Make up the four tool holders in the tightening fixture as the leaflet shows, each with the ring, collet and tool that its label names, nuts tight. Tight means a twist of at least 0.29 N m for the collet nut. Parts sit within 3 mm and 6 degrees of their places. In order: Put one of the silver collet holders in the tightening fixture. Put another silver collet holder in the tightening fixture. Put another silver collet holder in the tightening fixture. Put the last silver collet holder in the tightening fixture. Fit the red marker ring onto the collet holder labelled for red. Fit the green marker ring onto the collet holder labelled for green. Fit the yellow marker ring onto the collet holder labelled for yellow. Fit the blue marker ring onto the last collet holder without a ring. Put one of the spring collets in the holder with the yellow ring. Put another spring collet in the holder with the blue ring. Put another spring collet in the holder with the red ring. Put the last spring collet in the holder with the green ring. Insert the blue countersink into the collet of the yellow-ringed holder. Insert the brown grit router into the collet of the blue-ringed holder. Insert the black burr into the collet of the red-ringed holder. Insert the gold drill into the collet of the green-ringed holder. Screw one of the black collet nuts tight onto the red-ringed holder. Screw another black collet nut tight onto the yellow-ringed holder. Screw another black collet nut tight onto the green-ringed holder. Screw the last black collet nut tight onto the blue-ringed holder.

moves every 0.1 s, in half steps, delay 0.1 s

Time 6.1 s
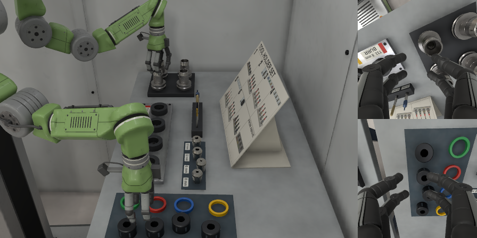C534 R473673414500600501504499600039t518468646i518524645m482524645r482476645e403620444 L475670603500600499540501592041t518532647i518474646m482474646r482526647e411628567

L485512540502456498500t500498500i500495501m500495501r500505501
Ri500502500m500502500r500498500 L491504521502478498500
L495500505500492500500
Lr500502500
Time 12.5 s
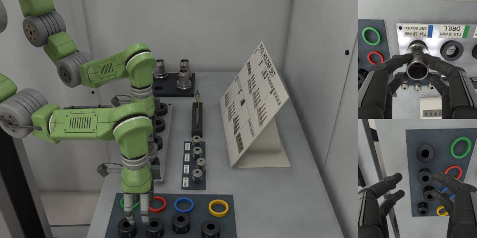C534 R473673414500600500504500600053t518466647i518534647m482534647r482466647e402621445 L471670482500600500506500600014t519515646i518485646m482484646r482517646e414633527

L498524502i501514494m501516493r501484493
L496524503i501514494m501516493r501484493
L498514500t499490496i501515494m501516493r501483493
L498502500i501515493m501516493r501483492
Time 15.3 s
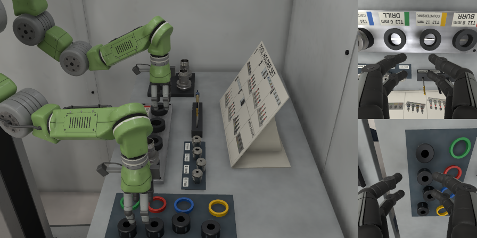C534 R473673414500600500504500600053t518466647i518534647m482534647r482466647e402621445 L482666531500600499506501600038t518527646i518473646m482473646r482527646e411631546

L527506624
L527506624
L527504624
L527504624
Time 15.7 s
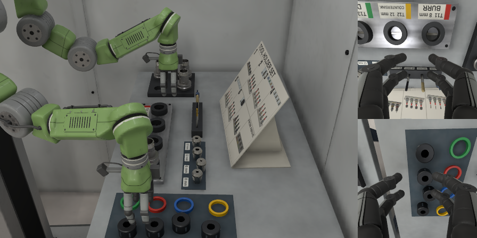C534 R473673414500600500504500600053t518466647i518534647m482534647r482466647e402621445 L488667557500600499506501600038t518527646i518473646m482473646r482527646e415630553

L526504622
L526504622
L527504624
L526504620502498498500
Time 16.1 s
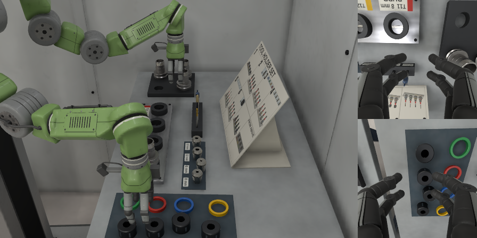C534 R473673414500600500504500600053t518466647i518534647m482534647r482466647e402621445 L494669583499600499506501600038t518527646i518473646m482473646r482527646e423627563

L525506610
L520510590
L514514563
L507512535
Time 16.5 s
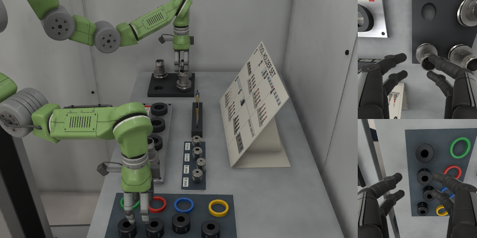C534 R473673415500600500504500600053t518466647i518534647m482534647r482466647e402621445 L499671606500600499505501600038t518527646i518473646m482473646r482527646e431623574

L502504512
Le500464500
Le500464498
hold
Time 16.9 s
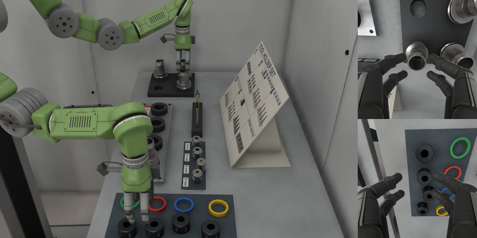C534 R473673414500600500504500600053t518466647i518534647m482534647r482466647e402621445 L500673610500600500505500600038t518527646i518473646m482473646r482527646e432622576

hold
L500514500
L498526500t500498500i500502500m500502500r500498500
L498532498t500492500i500507500m500508500r500492500
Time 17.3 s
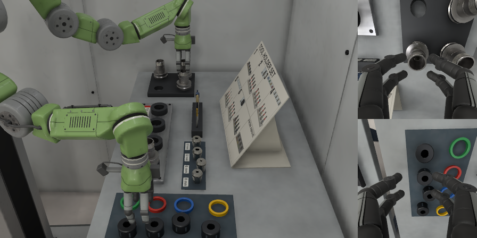C534 R473673414500600500504500600053t518466647i518534647m482534647r482466647e402621445 L501674611500600500505500600038t518527646i518473646m482473646r482527646e432622576

L498530498t500489500i500511500m500511500r500489500
L498520498t500498500i500502500m500501500r500499500
Lt500493498i500511497m500511497r500489497
Lt500485494i500522491m500523490r500477490
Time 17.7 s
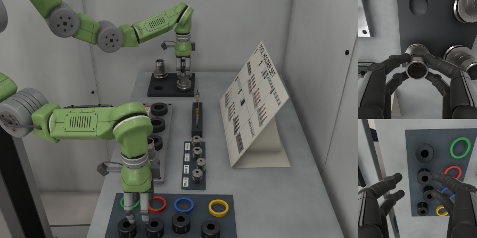C534 R473673414500600500504500600053t518466647i518534647m482534647r482466647e402621445 L500680610500600500505500600022t518519646i518480646m482481646r482519646e432624576

Lt500483493i500524490m500525489r500475489
Lt500484493i500523490m500523489r500477489
Lt500484493i500523489m500524489r500477489
Li500523490m500523490
hold
Lt499483492i500525488m500525488r500475488
Lt499485493i500523489m500523489r500477489
Lt499486494i500521491m500521491r500479491
Lt499487494i500520491
Lm500520491
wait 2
L498476498
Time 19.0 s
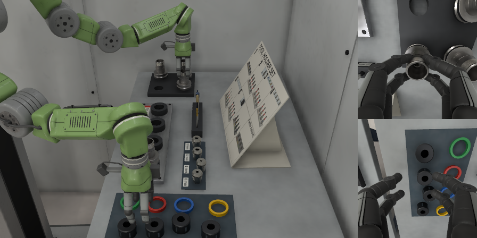C534 R473673414500600500504500600053t518466647i518534647m482534647r482466647e402621445 L500680610500600500505500600015t519515645i518484645m482485645r482515645e431624576

L498458498
L500438500t499486494i500521491m500522490r500478490
L497426492t499484493i501524489m501525488r501475488
L490436469t499481491i501527486m501527485r501472485
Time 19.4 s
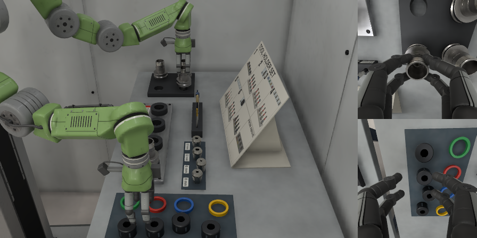C534 R473673415500600500504500600053t518466647i518534647m482534647r482466647e402621445 L501675611500600500505500600015t519515645i518484645m482485645r482515645e431623576

L482454444i501528486m501528485r501471485
L475474417500500502500i501527486r501472485
L473482401t499482491m501527486r501473486
L471488391t499482492i501526487m501526487
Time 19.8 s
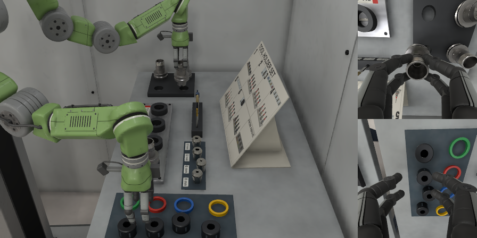C534 R473673415500600500504500600053t518466647i518534647m482534647r482466647e402621445 L497666601501600500505500600015t519515645i518485645m482485645r482515645e428623570

L469490389
L469490389498502500500t499483492i501525487m501526487r501474487
L467492391
L469490391i501524488m501525487r501475487
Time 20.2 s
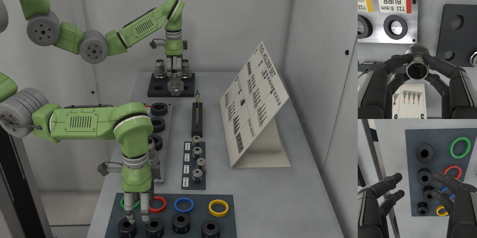C534 R473673414500600500504500600053t518466647i518534647m482534647r482466647e402621445 L491665578500600501505499600015t519515645i518485645m482485645r482515645e420628560

L469492391m501524488r501475488
L469492391t499484493i501524489m501524488r501475488
L467492391i501524489m501524488r501475488
L467492391i501524489m501524488r501475488
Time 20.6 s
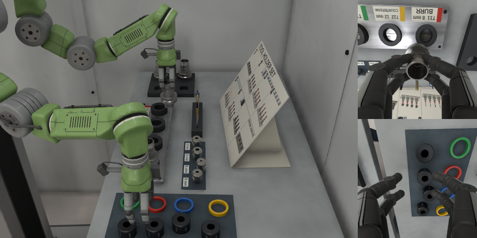C534 R473673414500600500504500600053t518466647i518534647m482534647r482466647e402621445 L485665555500600500505500600015t519515645i518484645m482485645r482515645e412630552

L469492391i501524488m501524488r501476488
L469492391i501523489m501523489r501476489
L468492393498502500500
L468494397t499485493i501523489m501523489r501477489
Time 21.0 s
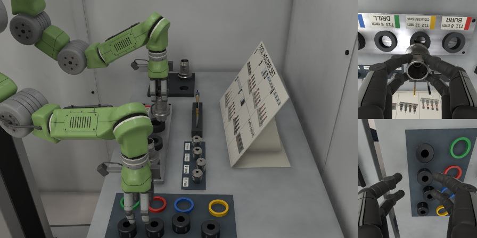C534 R473673414500600500504500600053t518466647i518534647m482534647r482466647e402621445 L479665532500600501505499600015t519515645i518484645m482485645r482515645e408630546

L471496405i501522489m501522489r501477489
L478502428i501522489m501522489r501477489
L485508451i501522490m501522490r501477489
L493504477i501522490m501522490r501477489
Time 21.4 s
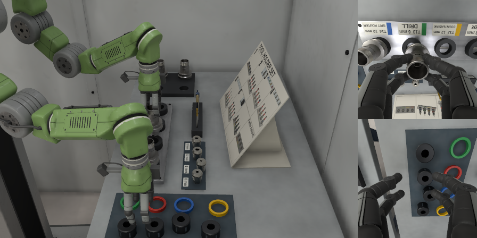C534 R473673414500600500504500600053t518466647i518534647m482534647r482466647e402621445 L473666513500600500506500600015t519515645i518484645m482485645r482515646e407631541

Li501522489m501522489r501477488
L498492502500500500500i501522489m501522489r501477488
Li501522489m501522489r501477489
Li501522489m501522489r501477489
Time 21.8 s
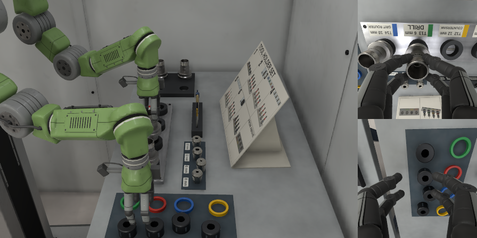C534 R473673414500600500504500600053t518466647i518534647m482534647r482466647e402621445 L473667510500600500506500600015t519515645i518484645m482485645r482515645e407632540

Li501522489m501522489r501477489
Li502522489m502522489r502477489
L498494502i502522489m502522489r502477489
Li502522489m502522489r502477489
Li502522489m502522489r502477489
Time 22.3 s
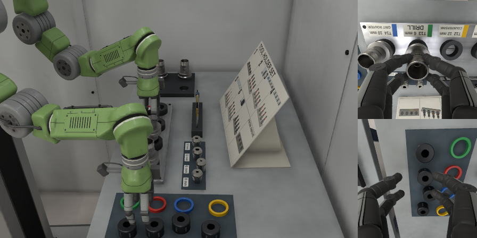C534 R473673414500600500504500600053t518466647i518534647m482534647r482466647e402621445 L473667510500600500506500600015t519515645i518484645m482485645r482515645e407632540

Li502522489m502522489r502477489
L496494501i502522489m502522489r502477489
Li502522489m502522489r502477489
L498500500i502522489m502522489r502477489
L498510502i502522489m502522489r502477489
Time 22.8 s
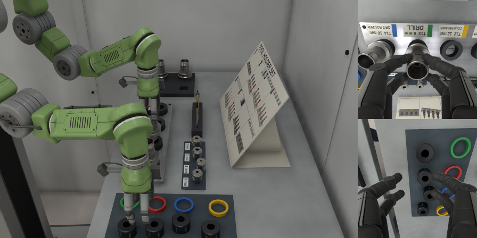C534 R473673414500600500504500600053t518466647i518534647m482534647r482466647e402621445 L473668510500600500506500600015t519515645i518484645m482485645r482515645e407632540

L496520503i502522489m502522489r502477489
L496524503i502522489m502522489r502477489e494510503
L498522502i502522489m502522489r502477489e494504503
L496522503i502522489m502522489r502477489e494504503
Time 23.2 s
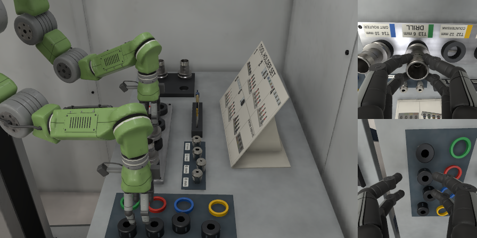C534 R473673414500600500504500600053t518466647i518534647m482534647r482466647e402621445 L473672510500600500506500600015t519515645i518484645m482485645r482515645e406635540

L496516501t498485493i502522489m502522489r502477489e496504503
Li502522489m502522489r502477489e498500500
Li502522489m502522489r502477488
Lt499484493i502523489m502523489r502476488
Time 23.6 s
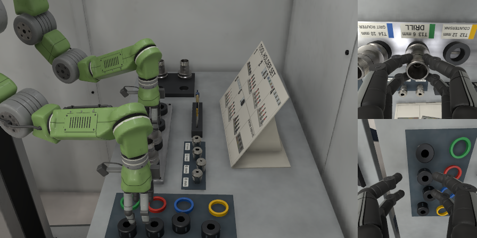C534 R473673414500600500504500600053t518466647i518534647m482534647r482466647e402621445 L473676510500600500506500600015t519515645i518485645m482485645r482515645e405635541

Li502523489m502523489r502476488
L498504500t499492497i501512495m501512495r501487495
Lt499500500i500501500m500501500r500500501
L496502503t500501500i500499500m500499500r500501500
L496500503t500501500i500498500m500498500r500501500
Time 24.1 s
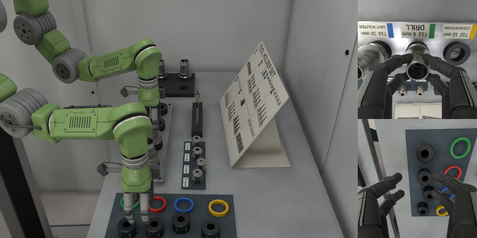C534 R472673414500600500504500600053t518466647i518534647m482534647r482466647e402621445 L473676510500600500506500600017t519517646i518484645m482485645r482516646e406635541

Lt500501500i500498500m500498500r500501500
L498498500t500502500i500498500m500498500r500502500
L498488500t500509500i500491500m500491500r500509500
L498470500t499511500i500490501m500490501r500510500
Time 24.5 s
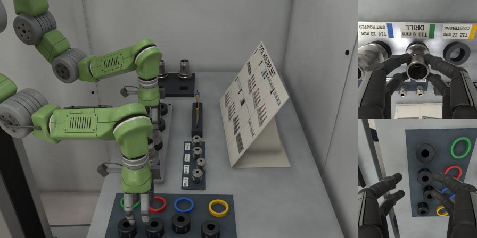C534 R473673414500600500504500600053t518466647i518534647m482534647r482466647e402621445 L473676510500600500506500600021t519519646i518481646m482482646r482519646e406635541

L497458504t499506500i500495501m500494501r500506500
L499452508t500501500i500498500m500497500
L503458524i500499500m500499500
L509472549i500499500
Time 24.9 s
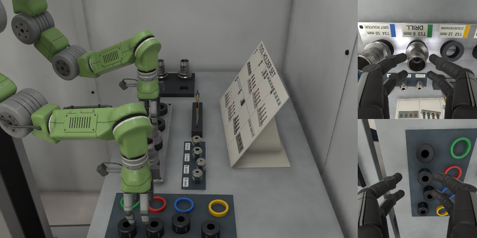C534 R473673414500600500504500600053t518466647i518534647m482534647r482466647e402621445 L473668511500600500506500600038t518527646i518474646m482474646r482527646e406632541

L515486579
L520496602
L520502616
L516504623
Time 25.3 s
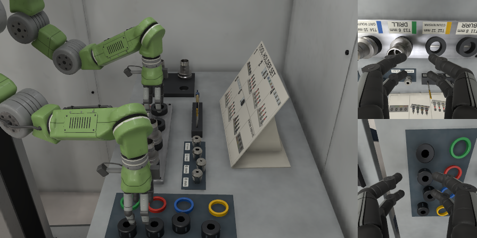C534 R473673414500600500504500600053t518466647i518534647m482534647r482466647e402621445 L476665526500600500506500600038t519527646i518473646m482473646r482527646e406629545

L514506623
L512506623
L508506622502498500500
L504506623
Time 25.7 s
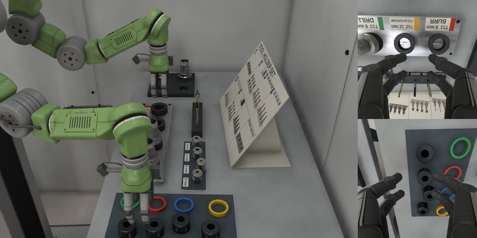C534 R473673414500600500504500600053t518466647i518534647m482534647r482466647e402621445 L480666551500600499506501600038t519527646i518473646m482473646r482527646e407628551

L502504623
L501504625
L498506623
L494506624
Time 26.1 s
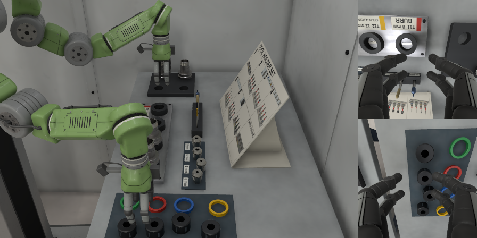C534 R473673414500600500504500600053t518466647i518534647m482534647r482466647e402621445 L481667577499600499505501600038t519527646i518473646m482473646r482527646e410627558

L492504622
L488504623
L486504623
L484504621
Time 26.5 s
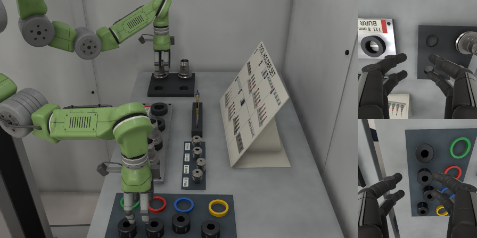C534 R473673414500600500504500600053t518466647i518534647m482534647r482466647e402621445 L479669603499600499505501600038t519527646i518473646m482473646r482527646e414626568

L481506617
L480508608502498498500
L481510587
L486512560
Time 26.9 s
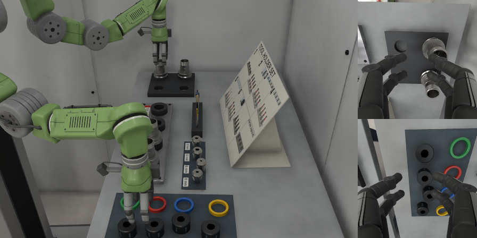C534 R473673414500600500504500600053t518466647i518534647m482534647r482466647e402621445 L476671628500600499505501600038t519527646i518473646m482473646r482527646e418623580

L490512534
Le501466504
L498500500
hold
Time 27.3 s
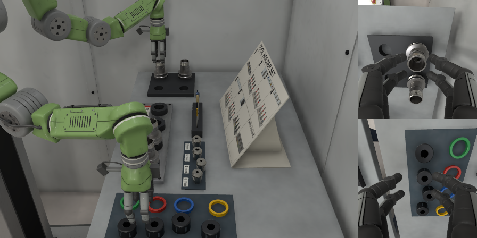C534 R473673415500600500504500600053t518466647i518534647m482534647r482466647e402621445 L474673637500600499505501600038t519527646i518473646m482473646r482527646e418622585

hold
hold
L498510498
L500524498t500498500i500502500m500502500r500498500
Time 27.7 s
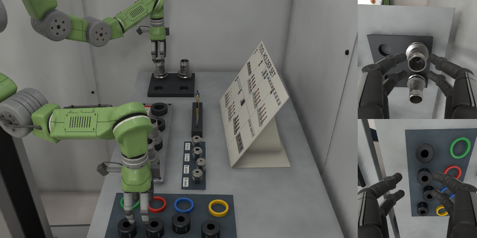C534 R473673414500600500504500600053t518466647i518534647m482534647r482466647e402621445 L474673637500600500505500600038t519527646i518473646m482473646r482527646e418622584

L499530496t500493500i500508500m500508500r500493500
L499528496t500489500i500511500m500511500r500489500
L498518498t500497500i500505499m500505499r500495499
L498506498t500489496i500517494m500517494r500483494
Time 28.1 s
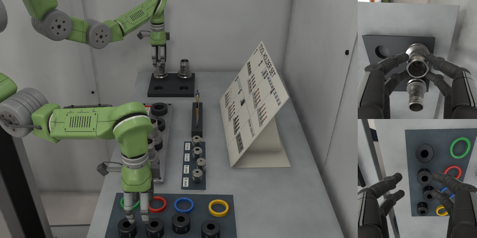C534 R473673415500600500504500600053t518466647i518534647m482534647r482466647e402621445 L474679637500600500505500600025t519520646i518479646m482479646r482521646e418624584

Lt500480491i500529486m500529486r500471486
Lt500474487i500535480m500536480r500464480
Li500533481
Lt499480490i500529484m500529484r500469483
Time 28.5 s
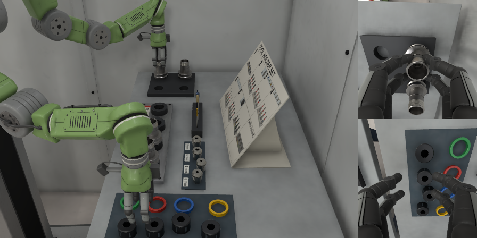C534 R473673415500600500504500600053t518466647i518534647m482534647r482466647e402621445 L474680637500600500505500600014t519515645i518485644m482486645r482516645e418625584

Lt499478489i500532482m500532482r500466481
Lt499479489
Lt499484493i500524488m500525488r500474487
Lt499487494i500521490m500522490r500477489
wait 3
L497496496
hold
hold
L498476498
L497454496
L499434496t499484493i501524488m501525487r501474487
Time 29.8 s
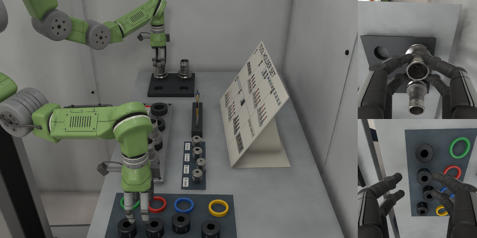C534 R473673415500600500504500600053t518466647i518534647m482534647r482466647e402621445 L474680636500600499505501600014t519515645i518485645m482485645r482516645e418625584

L500424488t499482492i501527486m501528485r501471485
L509438462t499480490i501530483m501531482r501468482
L517456433t499479489i501532482m501532481r501467481
L522476404t498480490i501531483m501531482r501467482
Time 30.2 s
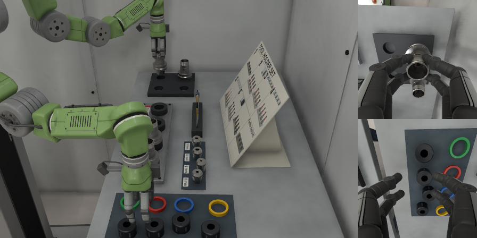C534 R473673415500600500504500600053t518466647i518534647m482534647r482466647e402621445 L475668634500600500504500600014t520515645i518485645m482485645r482516645e418621582

L524482390500502502500i501530484m501530483r501468483
L520488380i501529484m501530483r501468483
L516488381
L510488382t499481491i501529485m501529484r501469484
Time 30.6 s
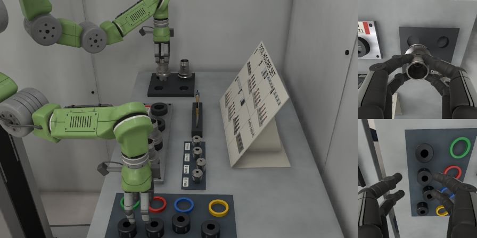C534 R473673415500600500504500600053t518466647i518534647m482534647r482466647e402621445 L479666612499600501505500600013t519515645i518485645m482485645r482516645e416624572

L506488382
L500490381i501528485m501529484r501470484e480504454
L496492381t499482491i501528485m501528485r501470484
L492490380i501527485m501528485r501470484
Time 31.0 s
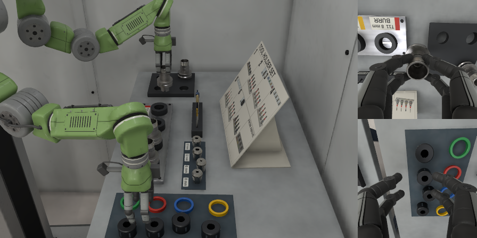C534 R473673415500600500504500600053t518466647i518534647m482534647r482466647e402621445 L481665587499600501505499600013t519515645i518486645m482485645r482516645e412626561

L488492381t499482492i501527486m501528486r501471485
L484490381498502498500i501527486m501527485r501471484
L480492384
L477492388t499483492i501526487m501527486r501471485
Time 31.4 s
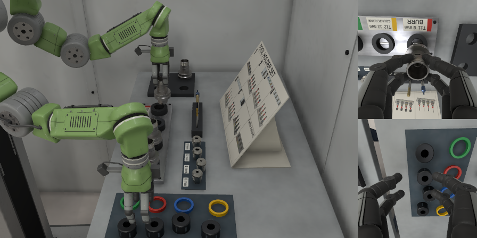C534 R473673414500600500504500600053t518466647i518534647m482534647r482466647e402620445 L479665559500600501506499600014t519515645i518485645m482485645r482516645e405628552

L474496397i501526487m501526486r501472486
L477502420t499484492i501525487m501526487r501473486
L485508446i501525488m501525487r501473486
L492504473i501524488m501525487r501473486
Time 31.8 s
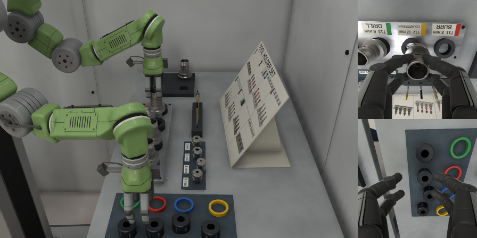C534 R473673414500600500504500600053t518466647i518534647m482534647r482466647e402620445 L475666541500600500506500600014t519515645i518485645m482485645r482516645e402630549

Li501524488m501525487r501473486
Lt499484493i501524488m501525487r501473486
Li501524488m501525487r501473486
Li501524488m501525487r501473486
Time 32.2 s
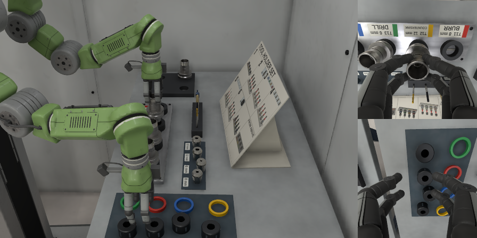C534 R473673414500600500504500600053t518466647i518534647m482534647r482466647e402620445 L474667537500600500506500600014t519515645i518485645m482485645r482516645e402631548

Li501524488m501525488r501473487
L496494501t498485493i501524488m501524488r501474487
L498496502i501524488m501524488r501474487
Li501523489m501524488r501474487
